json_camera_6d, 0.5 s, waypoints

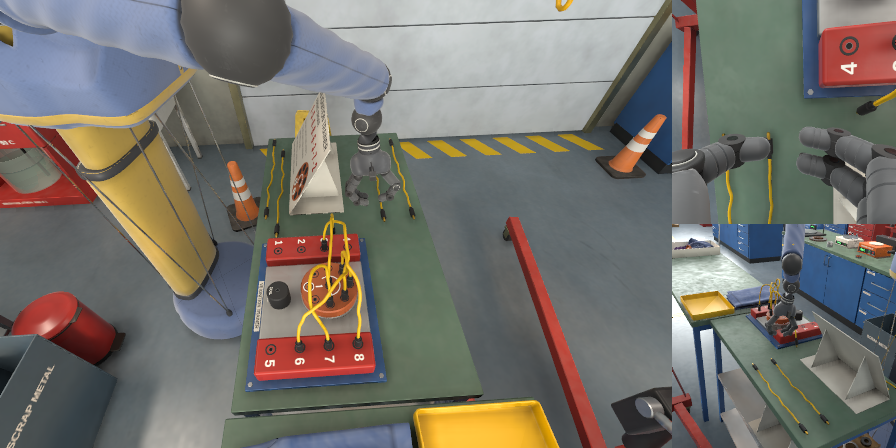R 115 -71 967, 14 73 67, -99 7 14, 28, tips 0 -26 159, 15 25 160, -15 24 160. Base. Camera 808, -1 -66 -75
{"arm": {"position": [0.115, -0.071, 0.967], "rotation": [-0.054, 0.680, -0.731, -0.988, 0.069, 0.137], "gripper": 0.028, "thumb": [0.000, -0.026, 0.159], "index": [0.015, 0.025, 0.160], "middle": [-0.015, 0.024, 0.160]}, "base": [0.000, 0.000, 0.000]}

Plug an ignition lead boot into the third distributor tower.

{"arm": {"position": [0.162, -0.056, 1.071], "rotation": [0.045, 0.432, -0.901, -0.998, 0.052, -0.025], "gripper": 0.028, "thumb": [0.000, -0.026, 0.159], "index": [0.015, 0.024, 0.160], "middle": [-0.015, 0.025, 0.160]}, "base": [0.000, 0.000, 0.000]}
